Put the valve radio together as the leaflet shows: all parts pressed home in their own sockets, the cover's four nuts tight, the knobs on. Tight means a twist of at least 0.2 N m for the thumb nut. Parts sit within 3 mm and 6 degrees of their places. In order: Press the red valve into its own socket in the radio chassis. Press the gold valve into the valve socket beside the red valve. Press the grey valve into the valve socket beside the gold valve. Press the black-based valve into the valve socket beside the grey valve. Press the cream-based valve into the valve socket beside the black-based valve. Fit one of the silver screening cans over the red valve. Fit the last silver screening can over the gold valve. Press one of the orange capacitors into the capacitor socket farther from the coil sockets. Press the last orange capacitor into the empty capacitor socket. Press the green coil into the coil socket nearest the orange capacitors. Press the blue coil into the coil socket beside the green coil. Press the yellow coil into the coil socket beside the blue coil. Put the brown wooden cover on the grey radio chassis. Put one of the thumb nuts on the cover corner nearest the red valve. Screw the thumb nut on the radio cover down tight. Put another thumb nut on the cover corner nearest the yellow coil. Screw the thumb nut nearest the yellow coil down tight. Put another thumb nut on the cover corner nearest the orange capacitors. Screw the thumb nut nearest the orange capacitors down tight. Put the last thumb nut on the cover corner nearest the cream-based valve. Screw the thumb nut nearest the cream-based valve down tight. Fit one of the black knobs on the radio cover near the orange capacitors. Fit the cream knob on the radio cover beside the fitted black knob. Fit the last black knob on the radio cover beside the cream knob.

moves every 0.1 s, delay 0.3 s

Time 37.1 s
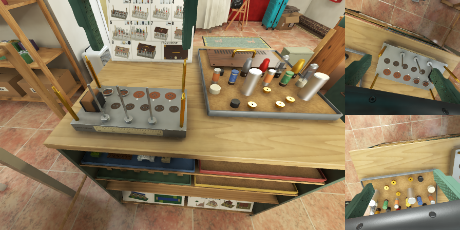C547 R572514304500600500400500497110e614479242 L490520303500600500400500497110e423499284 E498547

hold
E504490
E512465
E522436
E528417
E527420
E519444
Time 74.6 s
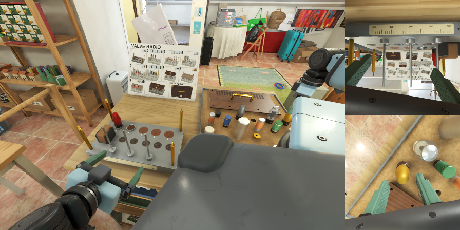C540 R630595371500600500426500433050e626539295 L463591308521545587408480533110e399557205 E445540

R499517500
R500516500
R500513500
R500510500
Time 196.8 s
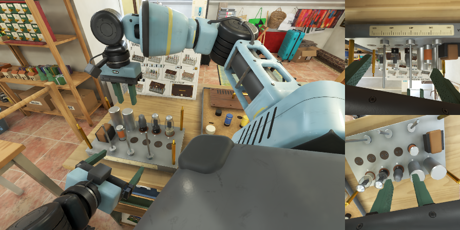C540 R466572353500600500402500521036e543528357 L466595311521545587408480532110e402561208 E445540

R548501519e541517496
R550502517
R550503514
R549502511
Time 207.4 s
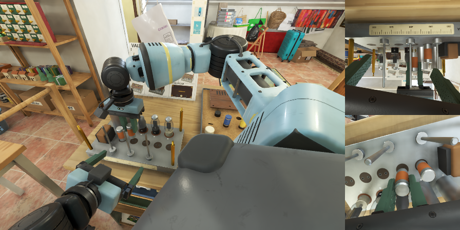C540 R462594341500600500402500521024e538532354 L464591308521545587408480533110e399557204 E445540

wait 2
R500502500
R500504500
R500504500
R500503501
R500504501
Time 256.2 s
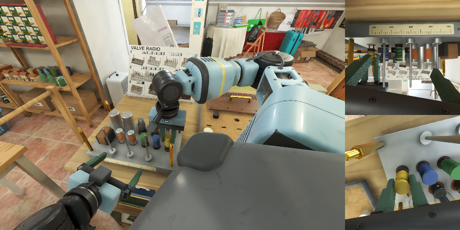C540 R496603335500600500402500520026e571544353 L462597309520545587408480532110e400562204 E445540

R499504499
R499502499
hold
hold
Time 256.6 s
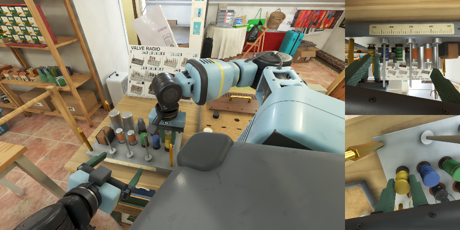C540 R496604335501600500402501520026e570544353 L462597309520545587408480532110e400562204 E445540

R499501500
R499503500
R499504500
R499505500
R499506500
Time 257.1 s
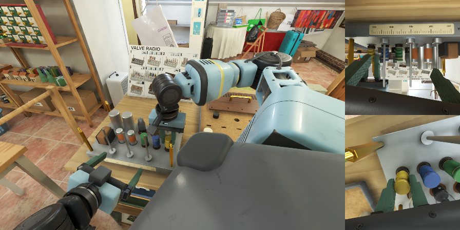C540 R496605335501600500402501520026e570544353 L462596309520545587408480532110e400562204 E445540

R499507499
hold
hold
hold
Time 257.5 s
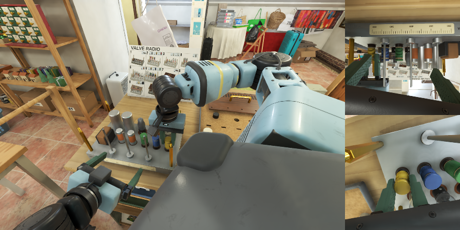C540 R497607333501600500402501521026e572545350 L464597307521545587408480533110e400563204 E445540

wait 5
R500501500
R500502499500500500515
R500502499500500500511
hold
hold
hold
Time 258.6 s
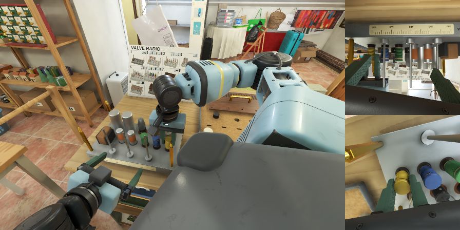C540 R496606335501600500402501520031e570544353 L462596309520545587408480532110e400562204 E445540

hold
R500490500e502503500 Le498503502
R500479500
R501470500
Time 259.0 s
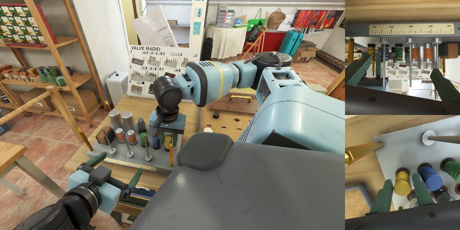C540 R496606335501600500402501520037e570544353 L462596309520545587408480532110e400562204 E445540

R500464500
R501461501
R503458503500500500500
R512461511
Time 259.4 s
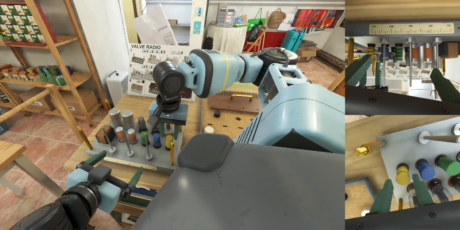C540 R497594334500600500402500520037e571542352 L463594308520545587408480532110e400560204 E445540

R522468519500499500500
R529481525500493500500
R531492527500486500503
R533499527500482499500
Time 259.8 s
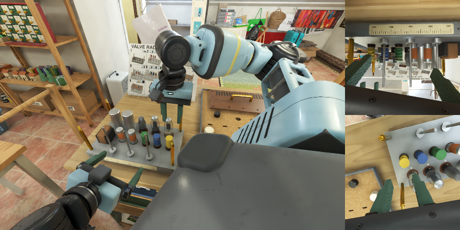C540 R500578337500600500402500520037e574538352 L463594308520545587408480532110e400561204 E445540

R534500526500482499500
R533500526500482499500
R532500527500482500500
R531500528501482500500
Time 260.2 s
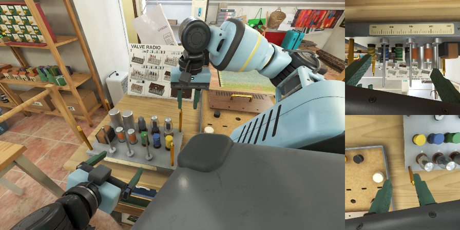C540 R514574349500600500400500499040e586542347 L463594308520545587408480532110e400561204 E445540

R531500528501481500500
R532499528501481499500
R532499529500482499500
R532500529500482499500e510503491
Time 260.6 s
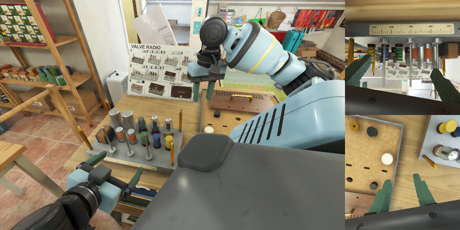C540 R527574361500600500404500473040e595548341 L463594308520545587408480532110e400561204 E445540

R533501529501482500500
R532501528501482500500e509500492
R532503528500481499500 Le498505502
R532501527500481499500e505499496
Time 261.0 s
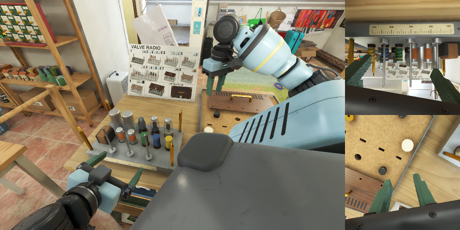C540 R541574373500600500415500448040e599552337 L463595309520545587408480532110e400561204 E445540

R533502526501482500500
R532500525501482500500
R533503525501482499500
R532502527501481500500
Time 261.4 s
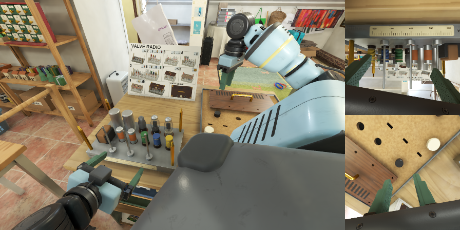C540 R555574385500600499432500427040e603552334 L463594308520545587408480532110e400561204 E445540

R533502528501481500500
R532501528501482499500
R531501528501482499500
R530502529500483500500
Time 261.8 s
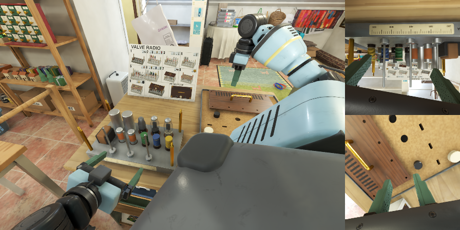C540 R569576396499600500454500411040e603552334 L463595308520545587408480532110e400561204 E445540

R531505529500486500500
R529514526501492499500
R526523521
R519527515
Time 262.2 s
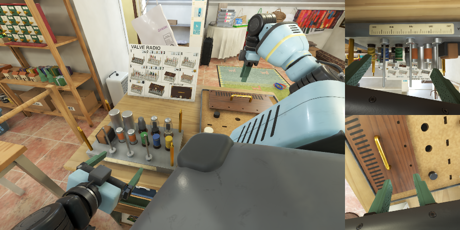C540 R583577408499600499478499402040e599550337 L463595308520545587408480532110e400561204 E445540

R511528510
R504525506
R500521504
R499517502
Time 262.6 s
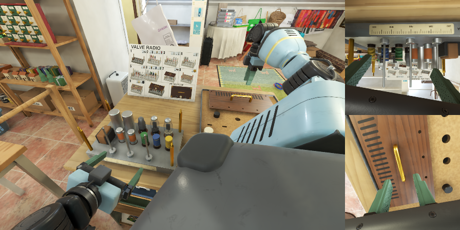C540 R593587416500600499483499402040e595548341 L463595308520545587408480532110e400561204 E445540

R500513501
hold
R500502500
hold
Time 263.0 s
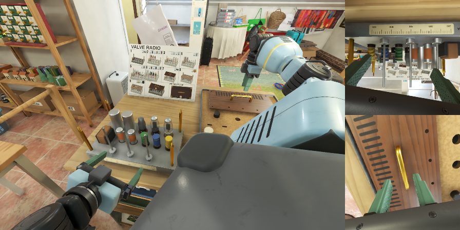C540 R593595417500600500483500402040e595549341 L463595308520545587408480532110e400561204 E445540

hold
hold
R499505500e500509500 Le498503502
R498511499
R499517499
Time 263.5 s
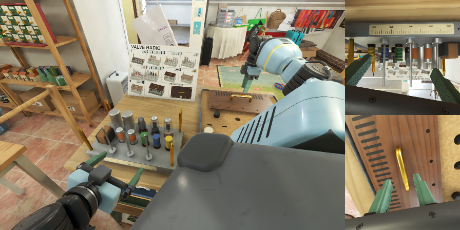C540 R593597417500600500482500402040e595549341 L463595308520545587408480532110e400561204 E445540

R498519500
R500521499
R500520499
R500516499
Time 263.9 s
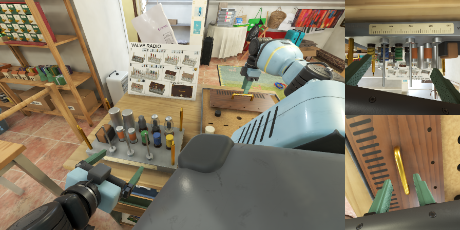C540 R595597415500600500482500402040e597547338 L464590308521545587408480533110e399557204 E445540

R500511500
R501506500
hold
R500500500
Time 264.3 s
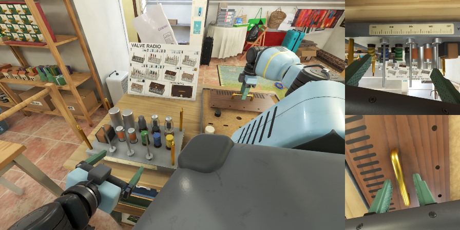C540 R595605415500600500482500402040e597548338 L464590308521545587408480533110e399557204 E445540

hold
hold
R500500500500499500460
hold
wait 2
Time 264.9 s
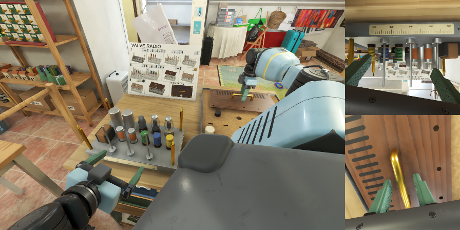C540 R595606415500600500482500402040e597549338 L464590308521545587408480533110e399557204 E445540

hold
hold
hold
hold
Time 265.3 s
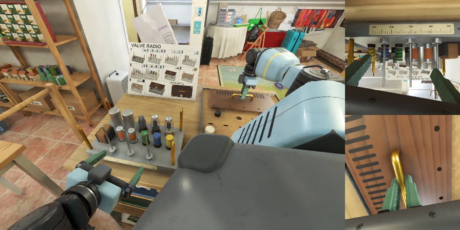C540 R595606415500600500483500402011e597549338 L464590308521545587408480533110e399557204 E445540

R500497500
R500494500
R500490501
R500487501
R500483500
R500481499
R500479497
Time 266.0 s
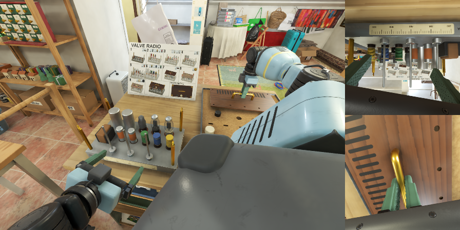C540 R595608420500600500482500402011e597552343 L464594313521545587408480533110e399561210 E445540

R500478496
R499477494
R498476491
R496476487e509500492
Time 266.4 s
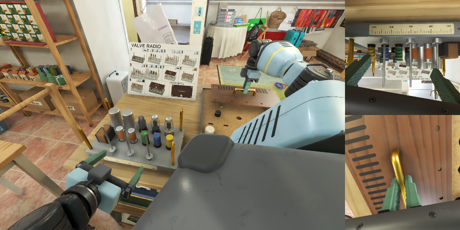C540 R595600420500600500483500402011e597552343 L464594313521545587408480533110e399561210 E445540

R495477484
R493480479
R491482475
R491483471e516508483
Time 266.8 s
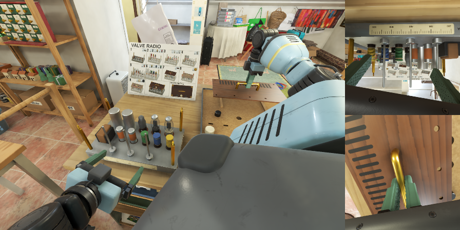C540 R594590416500600500482501402011e600552341 L464594313521545587408480533110e399561210 E445540

R490485468e518502481
R487485466e518499481
R483484468e515495483
R488490479
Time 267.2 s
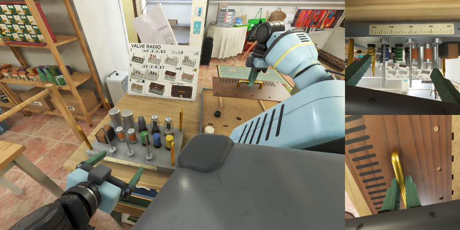C540 R590579401500600501482501402011e605552330 L463591308521545587408480533110e399558204 E445540

hold
hold
hold
R486494490e503495497
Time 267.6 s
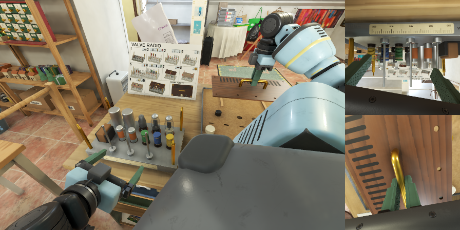C540 R586576393501600501482501402011e612553328 L464593313521545587408479533110e399560210 E445540

R471489480e504491496
R463489480
R461493486
R459495492
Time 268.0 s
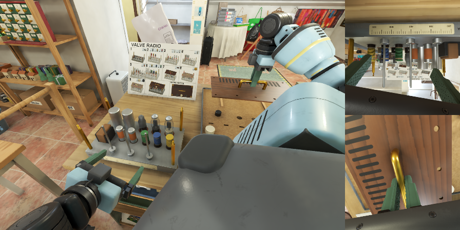C540 R583576392500600500482500402011e612553328 L464594313521545587408480533110e399560210 E445540

R458495495500500501500
R458495496
R459494497
R460494497500500500500
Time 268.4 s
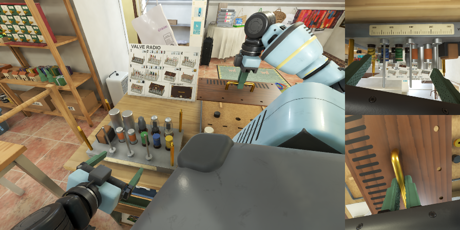C540 R566573382501600500483500401011e609551328 L463595308520545587408480532110e400561204 E445540

R461494497
R460495496
R460495495
R460496493500501500500e477496517
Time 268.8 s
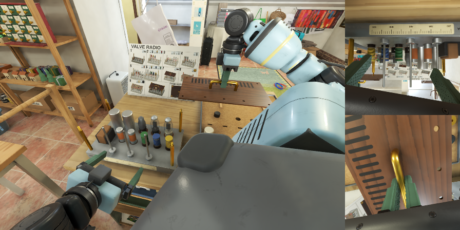C540 R548571380500600500483500402011e602549335 L463594308520545587408480532110e400561204 E445540

R461496491
R462495489
R463493488
R463495486
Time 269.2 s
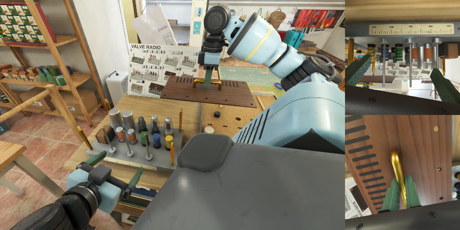C540 R531570378500600500482500402011e592545343 L463594308520545587408480532110e400561204 E445540

R462496483
R462497481
R463497481
R464497481500501501500
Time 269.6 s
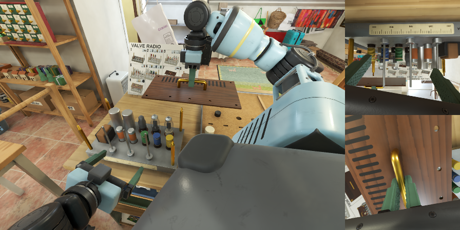C540 R516564372500600500481500402011e582538347 L464591308521545587408480533110e399557204 E445540

R465496482
R468496481
R471498481
R472499482e477487502
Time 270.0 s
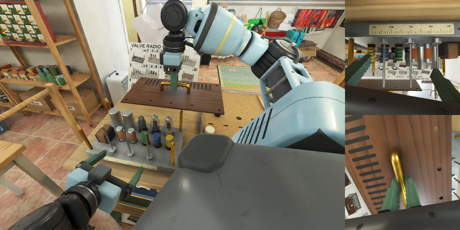C540 R500563364500600501480501402011e571534351 L464591308521545587408480533110e399557204 E445540

R473499483
R475498484
R476498485
R478499486
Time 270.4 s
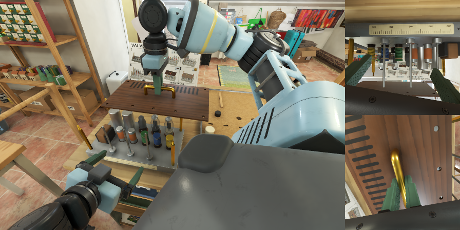C540 R486563356500600500480500402011e561529353 L464591308521545587408480533110e399557204 E445540

R479498487
R481497489
R483498490
R485501491500500500500
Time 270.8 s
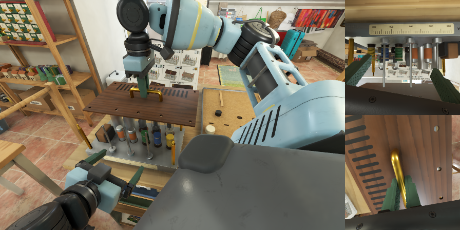C540 R476562350500600501480500402011e551525354 L464591308520545587408480532110e400558205 E445540

R488504493
R493506496
R496508498
R498507499e498506502
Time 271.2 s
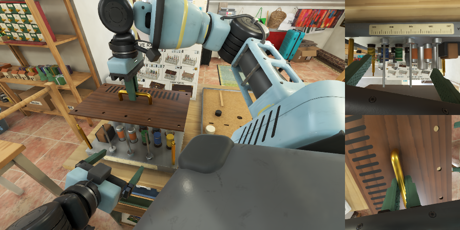C540 R469562345500600501480500402011e544523353 L464591308520545587408480532110e400558205 E445540

R499505499
R499503500
hold
hold
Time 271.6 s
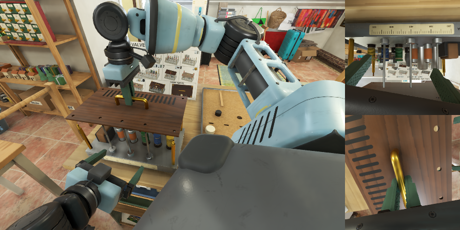C540 R466568349500600500480500402011e542527358 L464593313521545587408480533110e399560210 E445540

hold
hold
R501500499
R501502499
R501503500
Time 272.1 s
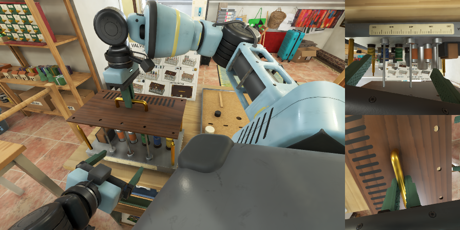C540 R466567344500600501480500402011e541525353 L464591308521545587408480533110e399557204 E445540

R501503500
R500503499
R499503499
R499502499500501499500
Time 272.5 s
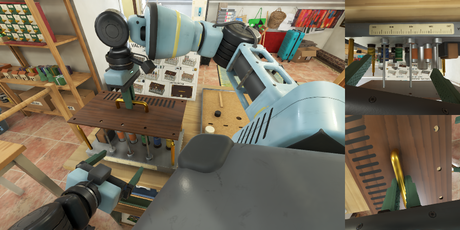C540 R466568343500600501480500402011e542525353 L464591308521545587408480533110e399557204 E445540

R500502499
R500503499
R500503500
hold
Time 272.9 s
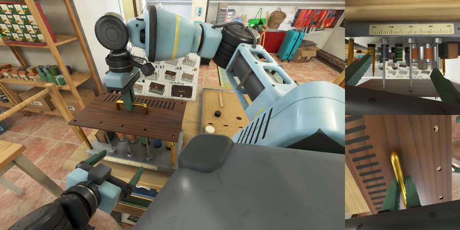C540 R466569343501600500479501402011e541525353 L464591308521545587408480533110e399557204 E445540

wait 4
R500500500
hold
R500500499
R500500499
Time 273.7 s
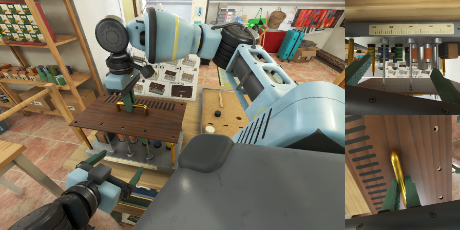C540 R466570343501600500479501402011e541526353 L464591308521545587408480533110e399557204 E445540

hold
R500501500499500500500
R500502500
R501502500500500500500
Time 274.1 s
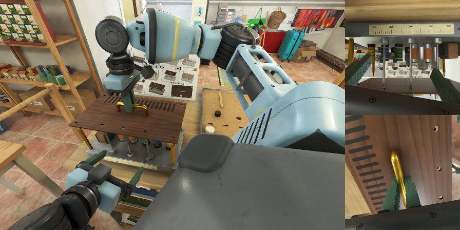C540 R466571343501600500479501402011e541526353 L464591308521545587408480533110e399557204 E445540

R501502500
R500502500
hold
R500501500
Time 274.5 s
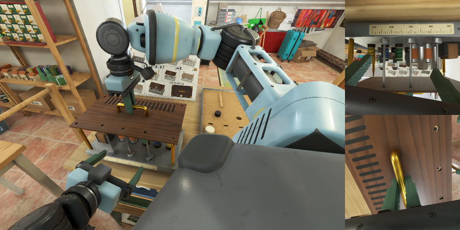C540 R466572343501600500479500402011e541526353 L464591308521545587408480533110e399557204 E445540

R500502499
R500502499
R500502500
R500502500
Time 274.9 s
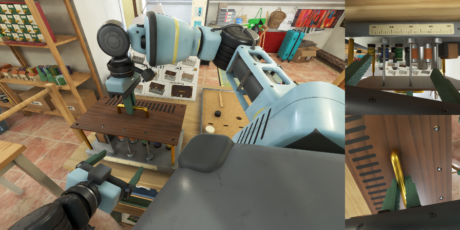C540 R466573343501600500479500402011e542526354 L464591308521545587408480533110e399557204 E445540

R501502500
R501501499
R501502499
R501502500
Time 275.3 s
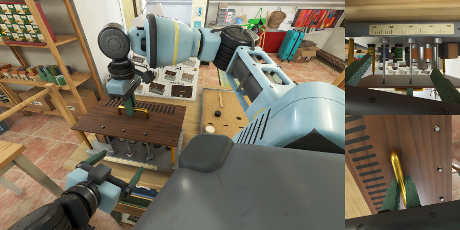C540 R466574343501600500479500402011e542527354 L464591308521545587408480533110e399557204 E445540

R501503500
R501503500
R501503500
R501502500
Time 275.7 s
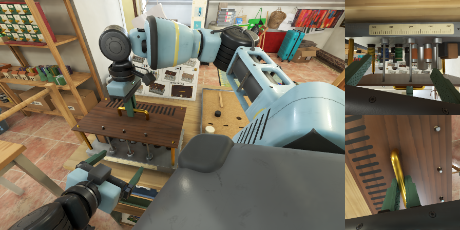C540 R466575343500600500479500402011e542527354 L464591308521545587408480533110e399557204 E445540

R501502500
R501503500
hold
R501499500
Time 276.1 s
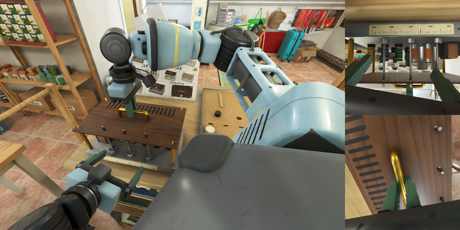C540 R466577343500600500479500402011e542528354 L464591308521545587408480533110e399557204 E445540

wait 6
R501501500
R501503500
R501505500
hold
hold
R501504500
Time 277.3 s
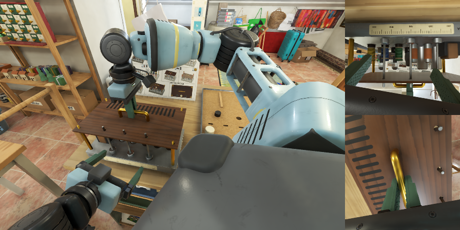C540 R466577343500600500479500402011e542528354 L464591308521545587408480533110e399557204 E445540

hold
hold
R500501500
R501503500500500500534
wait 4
